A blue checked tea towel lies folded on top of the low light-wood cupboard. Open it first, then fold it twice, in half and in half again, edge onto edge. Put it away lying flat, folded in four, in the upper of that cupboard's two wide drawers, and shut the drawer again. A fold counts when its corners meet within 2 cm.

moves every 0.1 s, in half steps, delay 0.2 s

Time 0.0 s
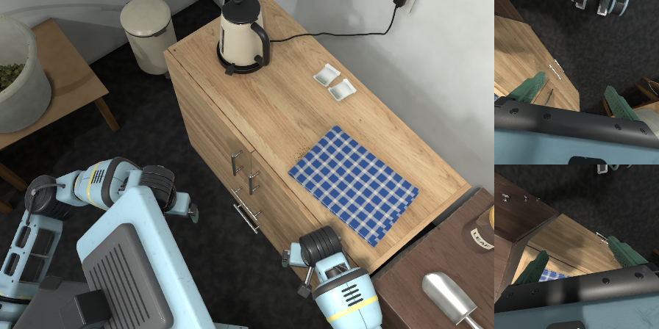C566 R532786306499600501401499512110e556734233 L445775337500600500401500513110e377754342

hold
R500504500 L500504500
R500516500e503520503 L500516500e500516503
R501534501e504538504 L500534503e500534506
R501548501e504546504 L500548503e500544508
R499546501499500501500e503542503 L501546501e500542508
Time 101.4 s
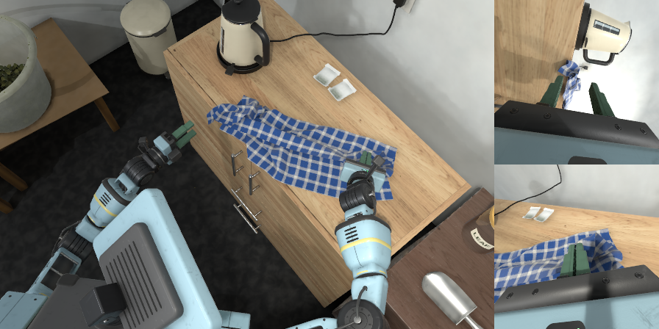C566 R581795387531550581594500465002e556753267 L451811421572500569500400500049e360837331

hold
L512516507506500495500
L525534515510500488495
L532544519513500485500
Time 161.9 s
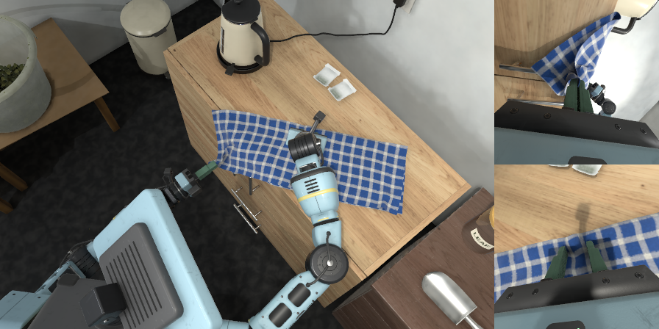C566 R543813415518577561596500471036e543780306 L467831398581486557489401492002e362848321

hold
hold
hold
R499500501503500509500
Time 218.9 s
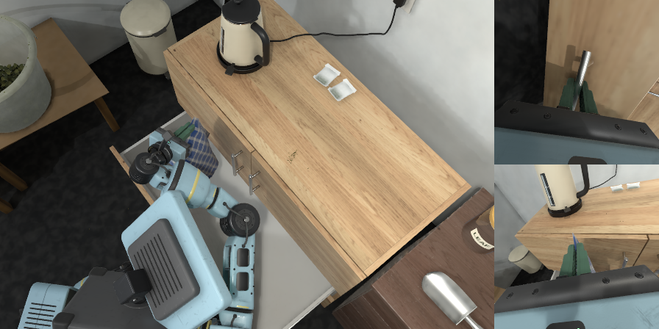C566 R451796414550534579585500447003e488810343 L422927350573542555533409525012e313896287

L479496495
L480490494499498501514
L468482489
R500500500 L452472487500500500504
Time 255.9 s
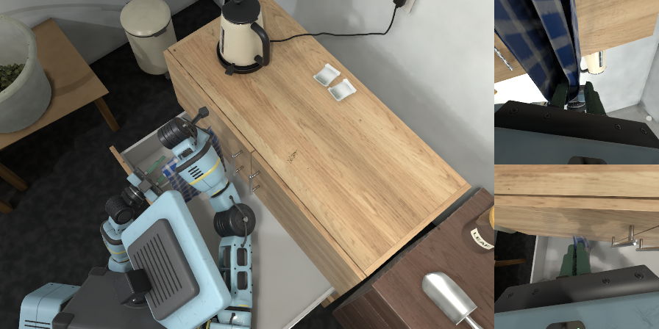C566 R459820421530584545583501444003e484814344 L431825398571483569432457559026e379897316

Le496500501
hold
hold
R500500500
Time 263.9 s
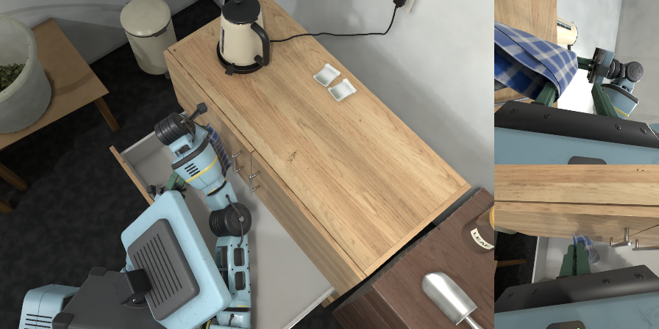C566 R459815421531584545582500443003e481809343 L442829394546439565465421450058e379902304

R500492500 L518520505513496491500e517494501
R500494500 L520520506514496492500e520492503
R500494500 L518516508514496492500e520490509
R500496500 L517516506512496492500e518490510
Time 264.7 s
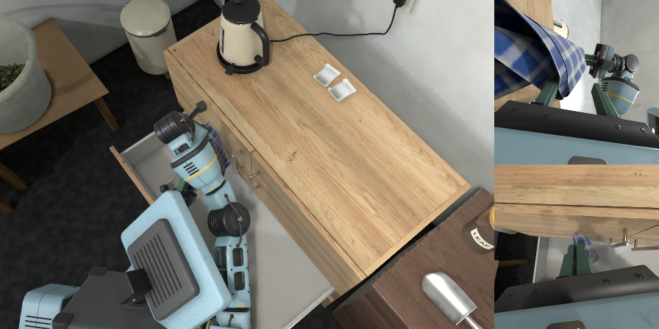C566 R459813421531584545582500443003e480808343 L448835396536426557460433438058e384899306

hold
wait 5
L493500504
L488500508501498499500
L484498509
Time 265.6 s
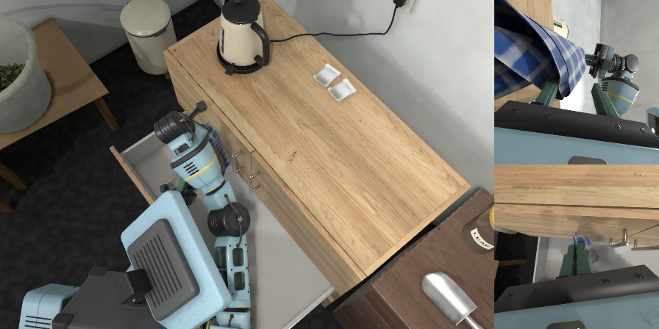C566 R459813421531584545582500443003e480807343 L448835396537426556460433438058e384899306

L486498508
L490500507
L497500503
hold
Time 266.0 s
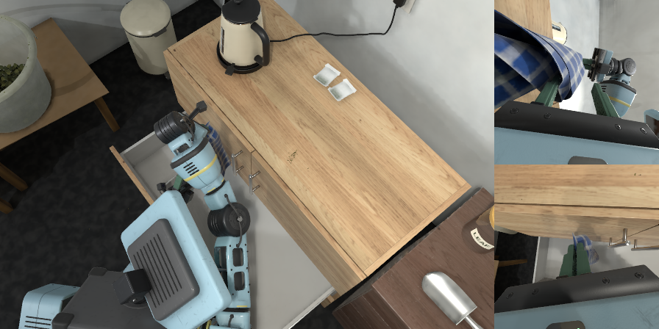C566 R459813421531584545582500443003e480807343 L444835398536425556460433437058e382899307

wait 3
L504504507495512491483
L507510513489524483466
L507512516486528480500
L507510516486526483500
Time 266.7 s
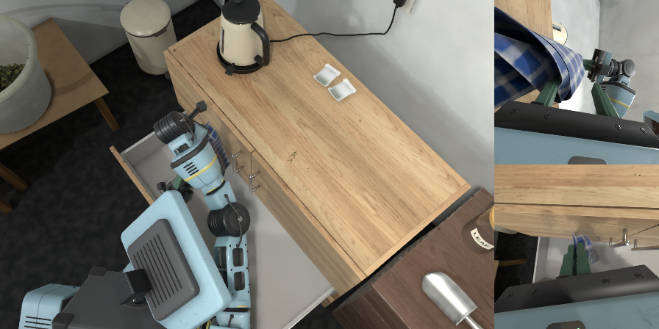C566 R459813421531584545582500443003e480807343 L445835399536425556456433439057e382899308

L504506510492516488500
hold
hold
hold
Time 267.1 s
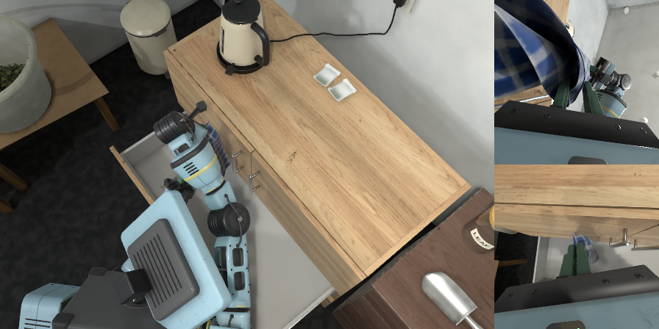C566 R459813421531584545582500443003e480807343 L446837402536426556439436454024e381898312

hold
hold
hold
hold
hold
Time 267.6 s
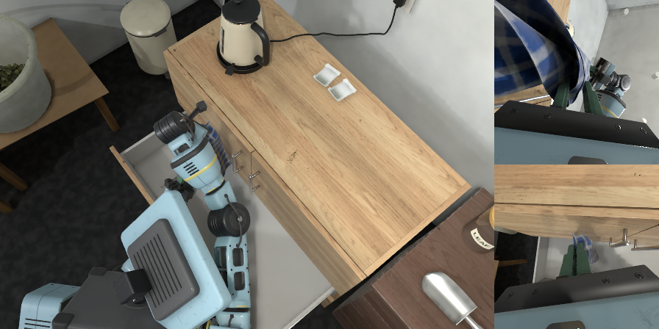C566 R459813421531584545582500443003e480807343 L446837402536426556438436455024e381898312

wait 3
L501502501500500500491
L503504503500500500490
L506504503500500500496
L504502502500500500493
L504502502500500500494
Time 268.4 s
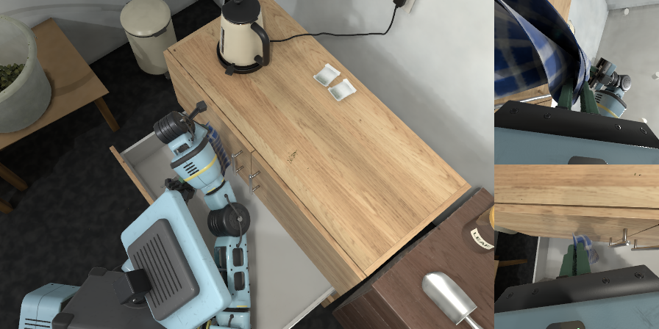C566 R459813421531584545582500443003e480807343 L446838402536426556439435455014e381898312

L504504504
L503504503500500500495
L501504501
hold
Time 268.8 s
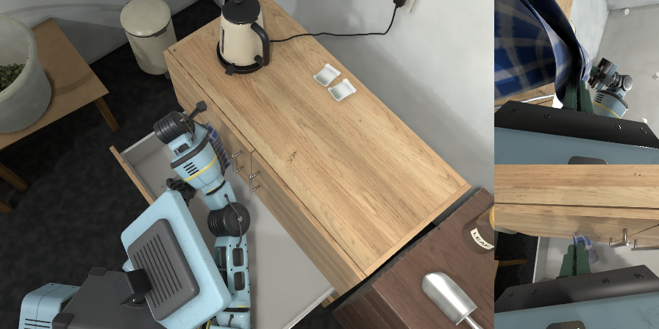C566 R459813421531584545582500443003e480807343 L447839403536426556439436455003e382897312

hold
hold
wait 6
R501504499 L487492495491502511500
R501508499 L476484489484502524500
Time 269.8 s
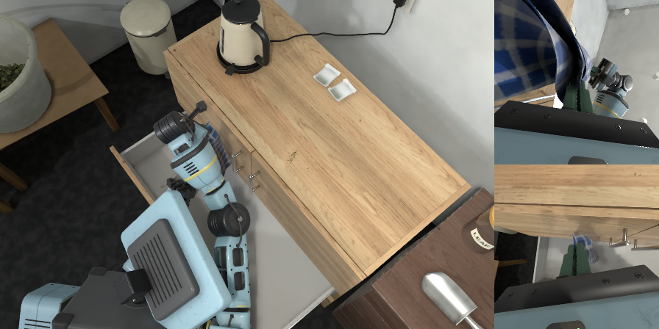C566 R459813421531584545582500443003e480807343 L447839403536426556438435455003e382897313

R500512500 L469480485481502529500
R500512500 L468478486479502530500
R500512500 L469476488479502530500
R500512500 L473474489479504530500
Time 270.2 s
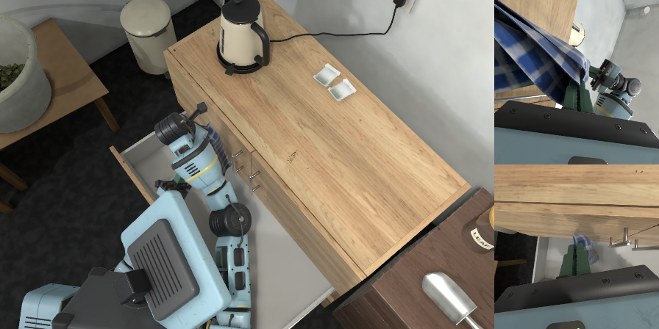C566 R459815421531584545582500443003e481809343 L443836401547438563448423462003e375901310

R500514500 L476472492481506532500
R500512500 L478472494481508532500e453478552
R500512500 L478470494481508532500e457470562
R501512499 L480470494481508532500e458460569
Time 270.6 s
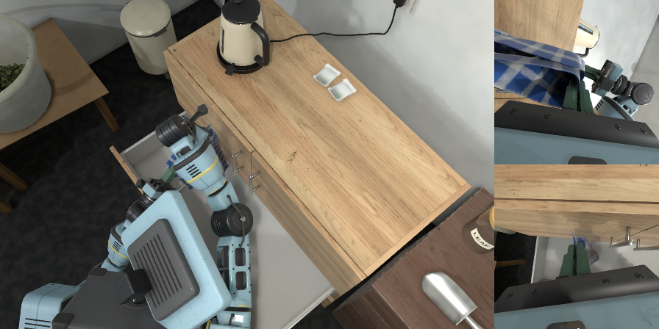C566 R459818421531584545582500443003e482811344 L437830398562463569470407478003e365900314

R500510500 L482474495482508528500
R500508500 L485478495487506521500
L490488498493502512500
L497496500
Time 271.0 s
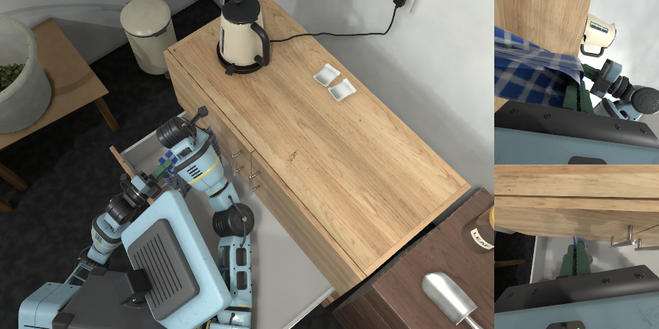C566 R459820421531584545582500443003e483813344 L432824397572487569490401492003e356892328

hold
hold
hold
hold
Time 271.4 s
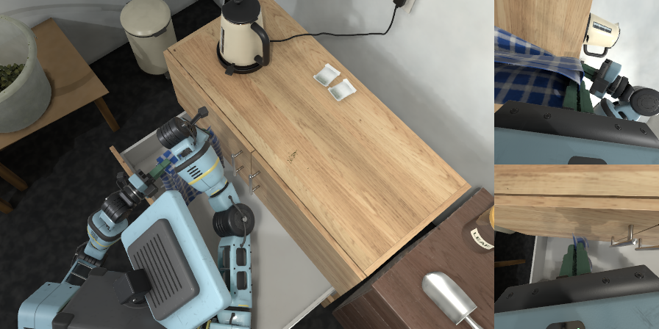C566 R459821421531584545582500443003e483814344 L432823397572491568493400494003e354889332

hold
hold
hold
hold
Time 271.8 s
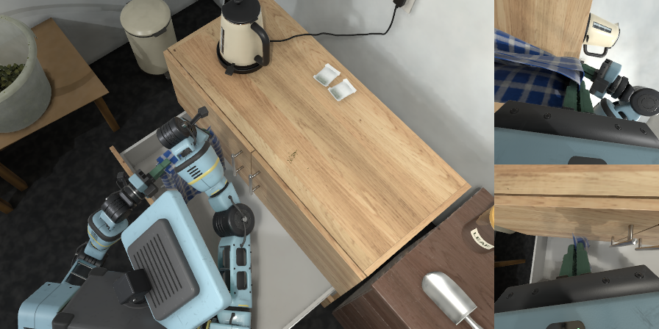C566 R459820421531584545582500443003e483814344 L432823397572491568493400494003e354889332

hold
hold
hold
hold
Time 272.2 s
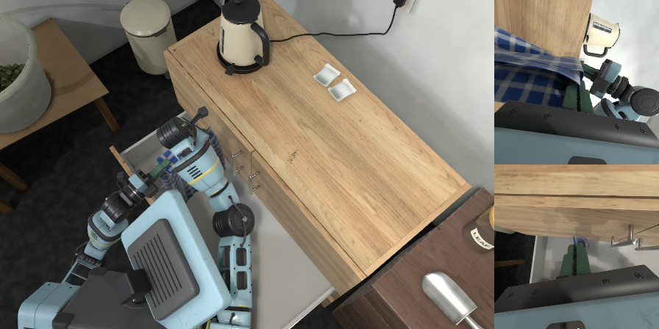C566 R459820421531584545582500443003e483814344 L432823397572491568493400494003e354889332

hold
hold
hold
hold
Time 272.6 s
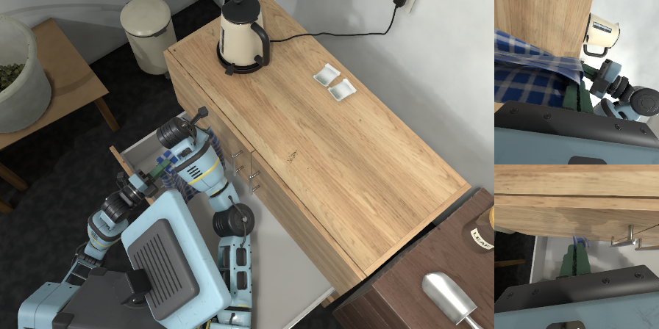C566 R459820421531584545582500443003e483814344 L432823397572491568493400494003e354889332

hold
hold
hold
hold
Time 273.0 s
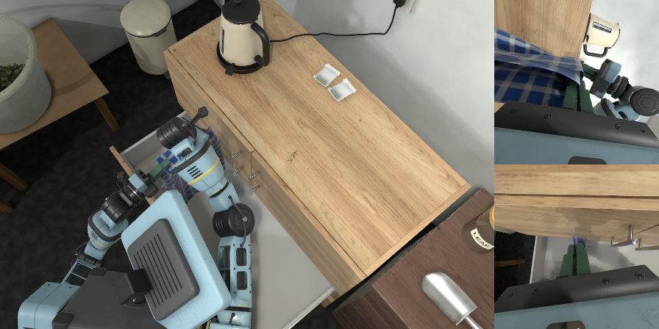C566 R459820421531584545582500443003e483814344 L432823397572491568493400494003e354889332

hold
hold
hold
hold
hold
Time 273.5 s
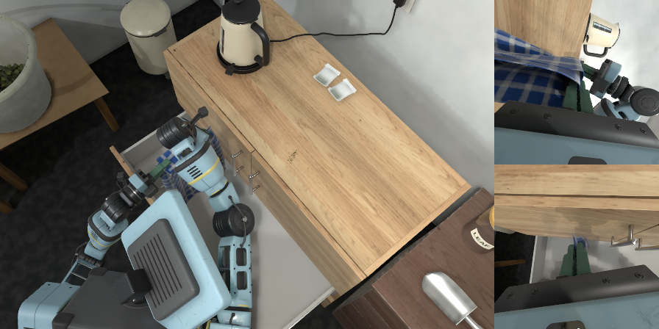C566 R459820421531584545582500443003e483814344 L432823397572491568493400494003e354889332

hold
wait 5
R498512504507508502500 L497510506496502504500
R497526508514516503500 L495520510493504507500
R494534511520520503500 L494526514494504508500
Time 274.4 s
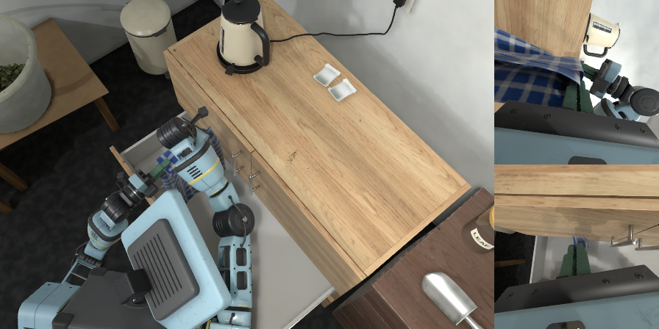C566 R459820421531584545582500443003e483814344 L432823397572491568493400494003e354889332

R494536511521522502500 L493528512493504510500
R494538511521524502500 L491530514490504510500
R494538511523524504500 L492532515490504510500
R494538511523522504500 L492532515491504511500
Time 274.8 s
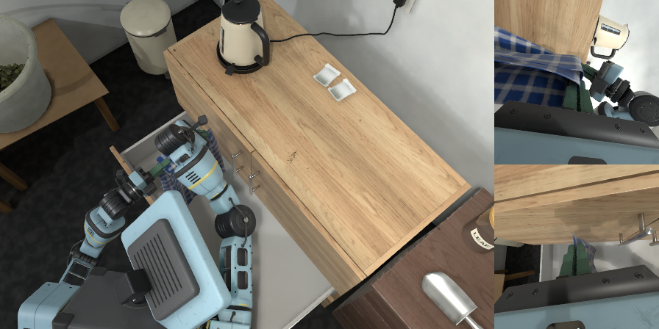C566 R458827423536578551573510433003e484821345 L430828399575499567499400499003e350888333

R495540513523520504500 L491534514491504511500
R492546515521514505500 L490540515487504515500e481488506
R491552517520506506500 L488546519484506518500e481484512
R492552518521502508500 L487548521484506521500
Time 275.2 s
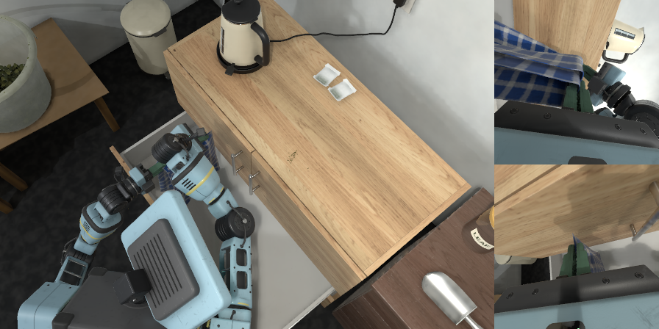C566 R457836426543570557560524424003e483829345 L428835403576509564507400506003e344886334

R492552518521502508500 L487548518484506521500
R494540514517502506500 L491536514485504517500
R497528508511502503500 L493524510490502512500
R498514504 L496514504
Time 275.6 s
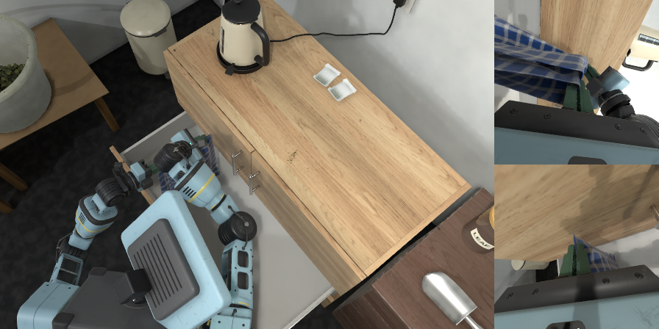C566 R455847429541563566556539427003e485839344 L426845407576528559522404517003e340882337

R500504503503500500500
hold
hold
hold
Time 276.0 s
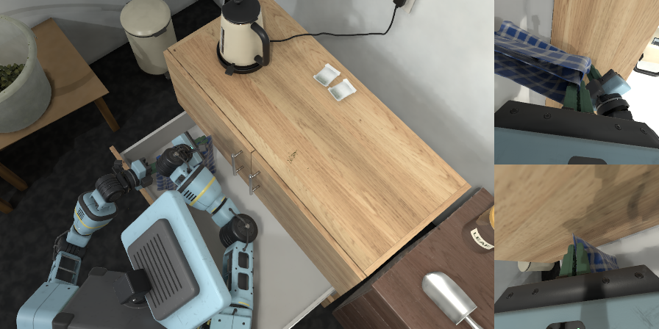C566 R454851431541560569555544429003e486842343 L425849408575534557527406521003e339880339

hold
hold
hold
hold
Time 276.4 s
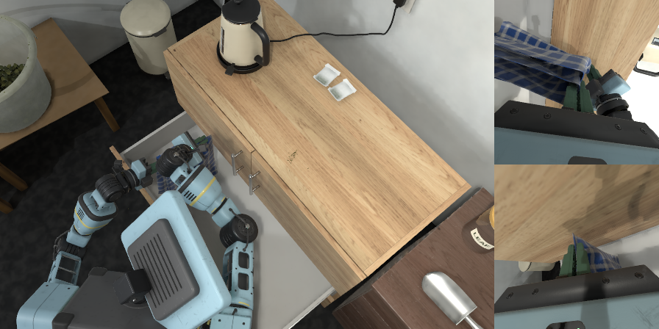C566 R454851431541560569555544429003e486842343 L425849408575534557527406521003e339880339

hold
hold
hold
hold
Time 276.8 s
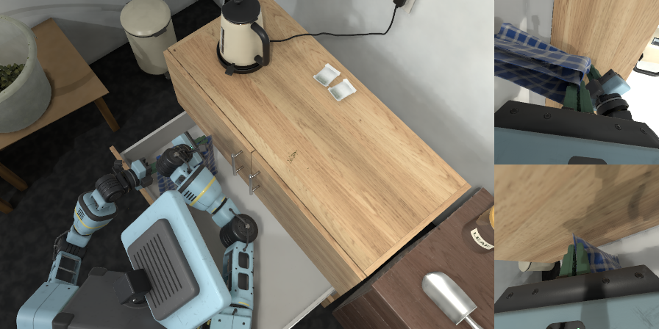C566 R454851431541560569555544429003e486842343 L425849408575534557527406521003e339880339

hold
hold
hold
hold
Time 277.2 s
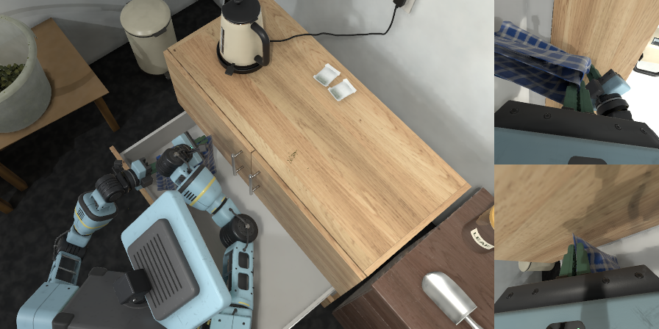C566 R454851431541560569555544429003e486842343 L425849408575534557527406521003e339880339

hold
hold
hold
hold
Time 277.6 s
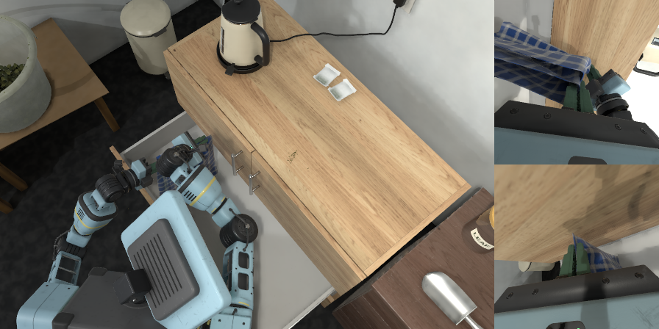C566 R454851431541560569555544429003e486842343 L425849408575534557527406521003e339880339

hold
hold
hold
hold
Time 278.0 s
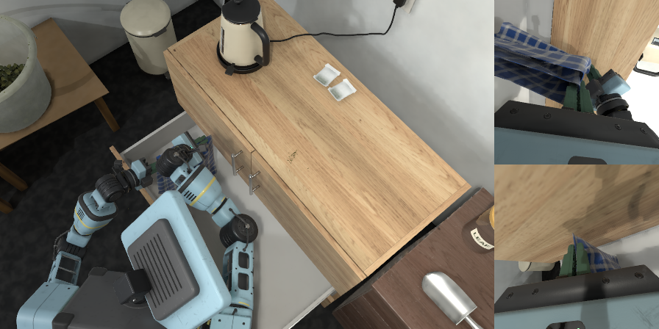C566 R454851431541560569555544429003e486842343 L425849408575534557527406521003e339880339

hold
hold
hold
hold
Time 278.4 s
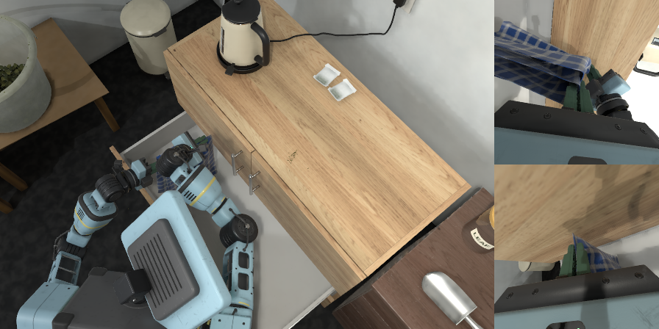C566 R454851431541560569555544429003e486842343 L425849408575534557527406521003e339880339

hold
hold
R497504503499500499500 L498504504491500511500
R494508508497500497500 L495510510484500521500
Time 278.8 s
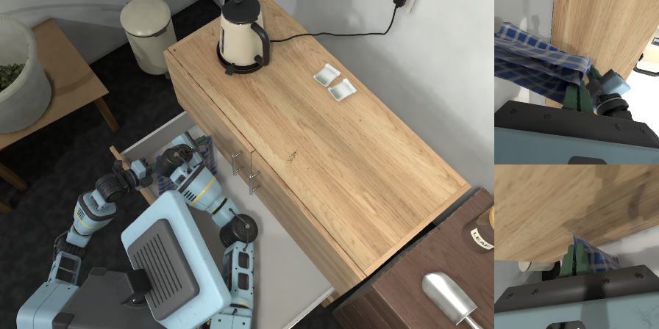C566 R454851431541560569555544429003e486842343 L425849408575534557527406521003e339880339

R494508511494500497500 L494512511481500526500
R494508511494502497500 L494514511479500528500
R493508510497500497500 L493512510478500529500
R493510510497500497500 L493512510479500528500
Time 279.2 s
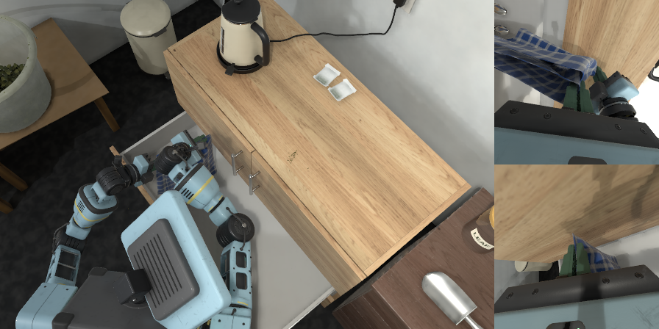C566 R453852433542561567555541427003e483841343 L424851410568551552541414531003e340874344

R494508508497500497500 L493510507482500522500
R496504504 L494506505487500515500
L497502503493500510500
hold
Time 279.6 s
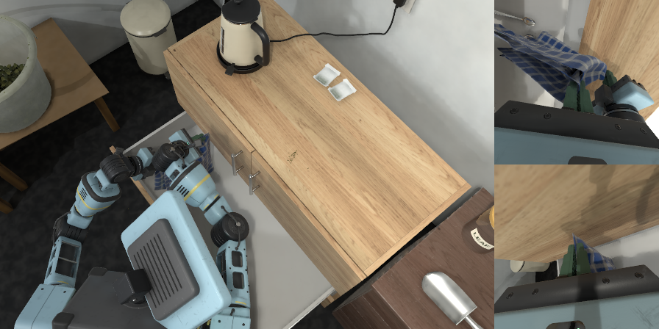C566 R452854434544562565556538427003e479840344 L422853412557569544555428542003e343864350

hold
hold
hold
hold
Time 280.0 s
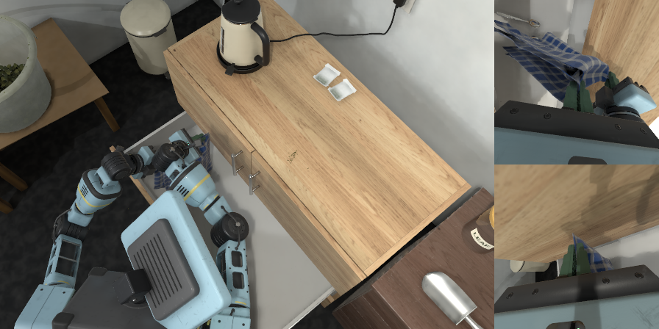C566 R452854434544562566556538427003e479840344 L422854412555572542557430544003e344862352

hold
hold
hold
hold
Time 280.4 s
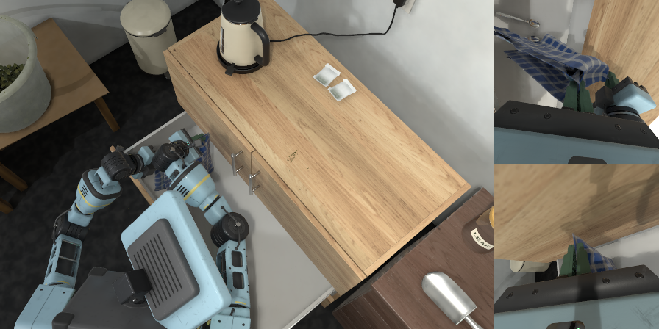C566 R452854434544562566556538427003e479840344 L422854412555572542557430544003e344862352

hold
hold
hold
R499500501
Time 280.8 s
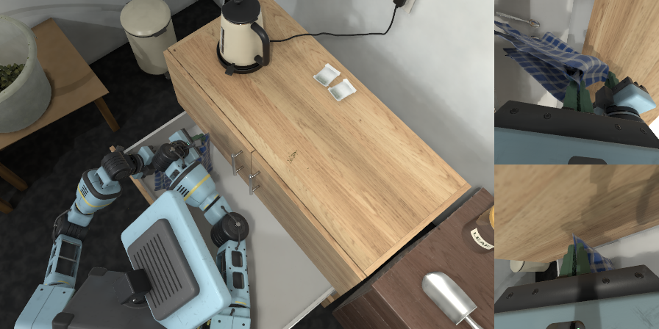C566 R452854434544562566556538427003e479840344 L422854412555572542557430544003e344862352

hold
hold
hold
hold
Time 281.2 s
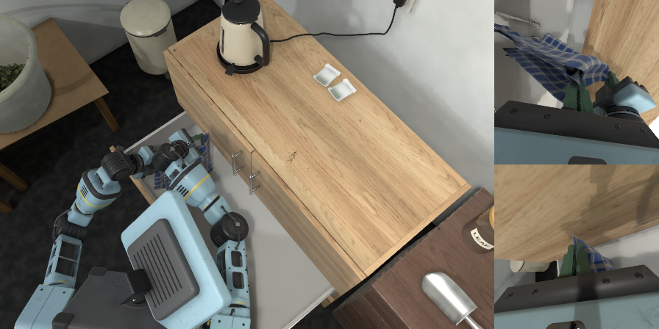C566 R452854435544562565556538427003e479840344 L422854412555572542557430544003e344862352

hold
hold
hold
hold
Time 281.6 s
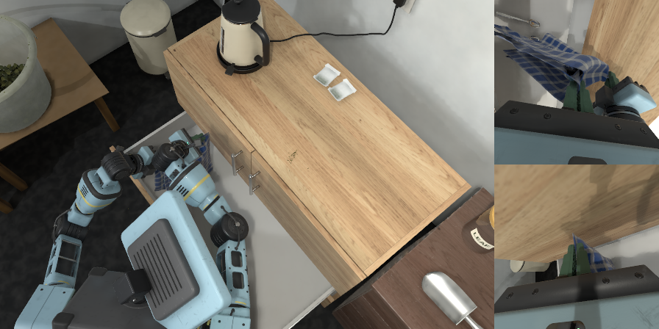C566 R452854435544562566556538427003e479840344 L422854412555572542557430544003e344862352

hold
hold
hold
hold
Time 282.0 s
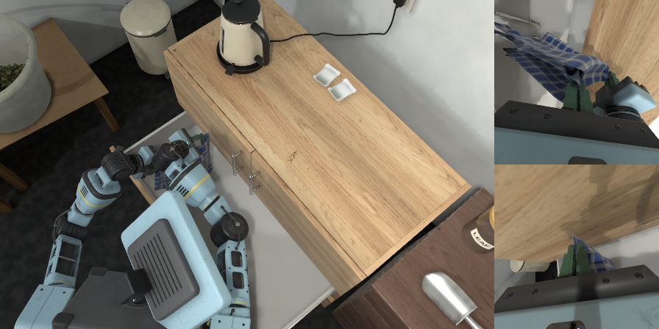C566 R452854435544562566556538427003e479840344 L422854412555572542557430544003e344862352

hold
hold
hold
hold
hold
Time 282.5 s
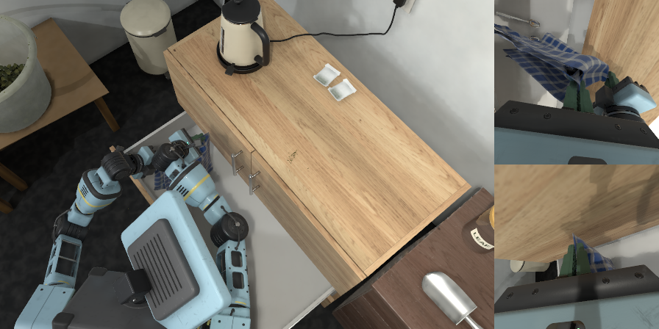C566 R452854435544562566556538427003e479840344 L422854412555572542557430544003e344862352

hold
R510498490 L506502489501500499500
R518496481 L513504476503500497500
R522498477 L516506471503500494500
R519498477499500499500 L515506472503500494500
R521496478e531502498 L515504472504500496500
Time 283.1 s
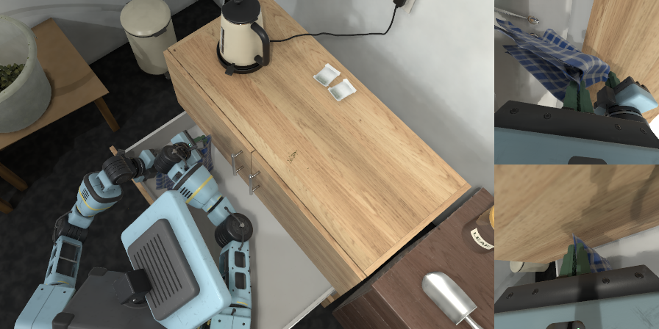C566 R454854432543562566556538427003e482841343 L424854409556570544556429542003e344864351

R523496478 L516504471504502496500
R522496477 L515504472503502494500
R521498478497502500500 L515508472502500496500
R520498481 L513504476503500497500
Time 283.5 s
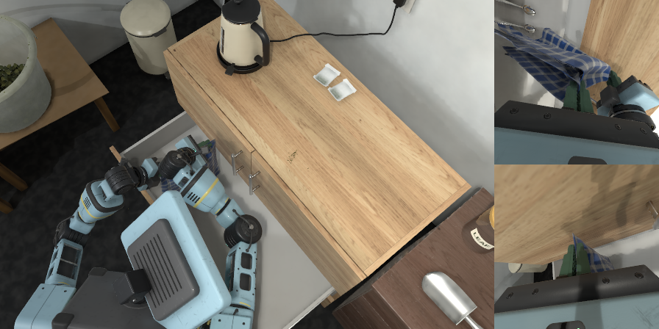C566 R458853427544562565557538427003e489843343 L427855403560566545553425540003e344868348

R516496485 L512502481503500497500
R512498492 L506502489
hold
hold
